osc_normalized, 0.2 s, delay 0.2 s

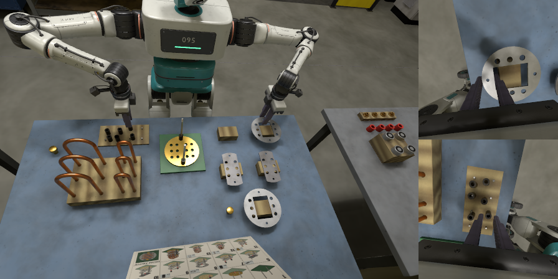R 305 -245 70, 0 0 -100, -100 -4 0, 27. L 276 384 52, -1 -1 -100, 100 4 -1, 32. Base. Camera 898 -77 872, -52 18 -84, 11 98 15

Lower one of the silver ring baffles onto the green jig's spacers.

[0.000, 0.000, 0.000, 0.000, 0.000, 0.000, 0.58, 0.062, -0.224, 0.149, 0.000, 0.000, 0.000, 0.69, 0.000, 0.000, 0.000]
